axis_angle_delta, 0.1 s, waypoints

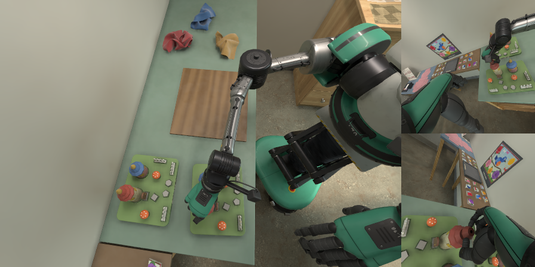R 657 16 164, 0 -1 -100, 86 52 -1, 15, tips 17 25 107, 18 67 108, 6 45 63, -10 42 56, -22 42 51. L 438 153 361, 0 0 -100, -100 0 0, 96, tips 15 12 123, 21 -106 124, 4 -106 125, -13 -107 122, -28 -104 102. Base. Camera 655 30 797, -12 -37 -92, -92 39 -3

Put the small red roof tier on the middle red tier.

right position: 0.0 0.0 -0.7; rotation: -0.14 0.30 -0.95 0.1; gripper: 0.1; thumb: 0.0 0.7 -0.3; index: 0.1 -0.9 -0.4; middle: 0.0 0.0 0.0; ring: 0.0 0.0 0.0; little: 0.1 0.0 0.0
left position: 0.1 -0.1 0.0
base: 0.0 0.0 0.0
